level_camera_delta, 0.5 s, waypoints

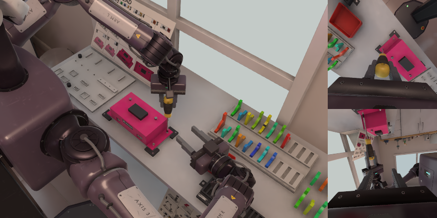R 70 802 554, -62 6 78, -78 -5 -62, 50. L 13 847 717, 0 100 0, -100 0 5, 31. Base. Camera 1038, 0 77 63, 100 0 0

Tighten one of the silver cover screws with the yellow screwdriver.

R499500500499500500500 L498494500499401500469 B500500500
